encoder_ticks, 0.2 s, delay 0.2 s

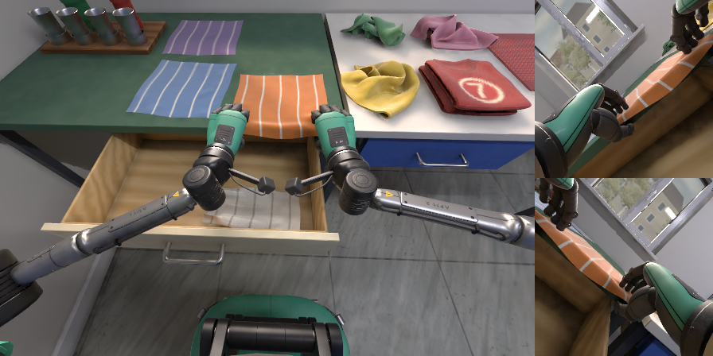R joints 63 53 -82 124 -30 -65 87, 571 -105 776, 71 -1 -71, 70 18 70, 31, tips 15 24 124, 21 71 125, 4 70 125, -12 69 122, -28 71 109. L joints 39 43 -57 123 -34 -59 70, 570 85 777, 70 0 -71, -70 17 -69, 30, tips 15 -25 124, 21 -70 125, 4 -70 125, -12 -68 122, -28 -70 109. Torso joints 134. Base. Camera 197 3 1152, 52 3 -85, 4 -100 -1
2763,2646,1117,3456,1702,1307,3035,31,15,24,124,21,71,125,4,70,125,-12,69,122,-28,71,109,2492,2533,1402,3446,1666,1378,2847,30,15,-25,124,21,-70,125,4,-70,125,-12,-68,122,-28,-70,109,134,0,0,2048

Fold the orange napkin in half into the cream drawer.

2765,2648,1119,3458,1706,1307,3033,21,15,31,123,20,67,125,4,67,125,-12,64,122,-28,67,109,2493,2533,1402,3447,1669,1377,2845,24,15,-29,123,21,-68,125,4,-68,125,-12,-65,122,-28,-67,109,134,0,0,2048
